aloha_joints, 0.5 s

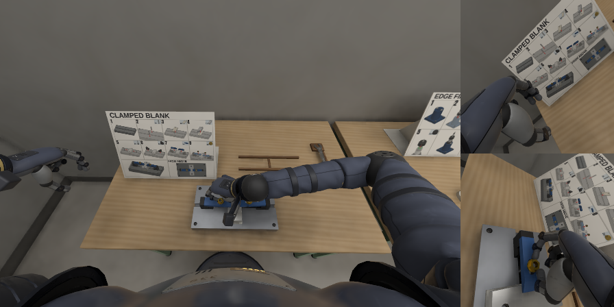R joints 61 30 -101 121 27 -54 51, 353 31 85, -1 2 -100, 55 83 2, 2, tips 8 35 107, 27 59 110, 7 44 72, -10 41 63, -22 41 57. L joints 99 116 -99 132 82 -55 8, 351 429 272, 0 0 -100, -98 18 0, 49, tips 15 -15 124, 24 -78 125, 6 -79 125, -10 -40 66, -21 -39 60. Torso joints 838. Base. Camera 124 -1 681, 59 -1 -80, -1 -100 0
[1.728, 2.016, -1.720, 2.298, 1.438, -0.966, 0.133, 0.51, 0.015, -0.015, 0.124, 0.024, -0.078, 0.125, 0.006, -0.079, 0.125, -0.010, -0.040, 0.066, -0.021, -0.039, 0.060, 1.062, 0.530, -1.770, 2.119, 0.467, -0.946, 0.886, 0.02, 0.008, 0.035, 0.107, 0.027, 0.059, 0.110, 0.007, 0.044, 0.072, -0.010, 0.041, 0.063, -0.022, 0.041, 0.057, 0.838, 0.000, 0.000, 0.000]

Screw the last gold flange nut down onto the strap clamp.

[1.729, 2.021, -1.720, 2.298, 1.442, -0.966, 0.127, 0.51, 0.015, -0.015, 0.124, 0.023, -0.078, 0.125, 0.006, -0.078, 0.125, -0.010, -0.041, 0.066, -0.021, -0.039, 0.060, 1.059, 0.529, -1.771, 2.120, 0.462, -0.949, 0.889, 0.00, 0.018, 0.038, 0.105, 0.019, 0.055, 0.107, 0.007, 0.044, 0.072, -0.010, 0.041, 0.063, -0.021, 0.041, 0.057, 0.838, 0.000, 0.000, 0.000]
